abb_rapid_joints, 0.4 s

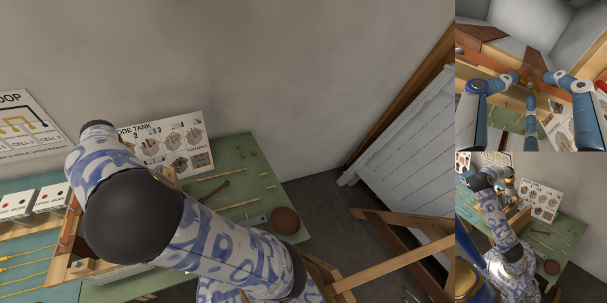R joints -80 33 -52 94 28 66 23, 409 322 226, 1 0 -100, 100 -4 1, 44, tips 0 -30 146, 26 15 146, -26 15 146. Torso joints 531. Base. Camera 16 129 773, 64 -19 -74, -29 -96 0
MoveAbsJ [-79.6,33.5,-51.6,94.4,28.0,65.8,23.4], vmax, fine, tool0;
g_MoveTo 44.3;
Set_thumb [0.0,-30.4,146.2];
Set_index [26.0,14.9,146.3];
Set_middle [-26.0,15.0,146.5];
Set_torso [530.6];
Set_base [0.0,0.0,0.0];

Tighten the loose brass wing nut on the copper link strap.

MoveAbsJ [-74.5,30.6,-43.6,94.1,23.0,64.6,-8.3], vmax, fine, tool0;
g_MoveTo 44.6;
Set_thumb [0.0,-30.3,146.2];
Set_index [26.1,14.9,146.2];
Set_middle [-26.3,15.2,146.6];
